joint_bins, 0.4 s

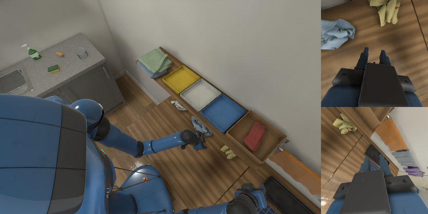R joints 10 28 130 13 -111 -70, 596 -261 369, 74 8 -67, 65 -37 67, 30. L joints -18 11 105 -1 -84 1, 579 54 111, 51 -15 -85, -29 -96 0, 35. Torso joints 659. Base. Camera 260 -185 1138, 15 52 -84, 91 -41 -9

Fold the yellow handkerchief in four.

131 102 118 142 148 169 90 128 140 101 136 150 117 85 128 128 128 128
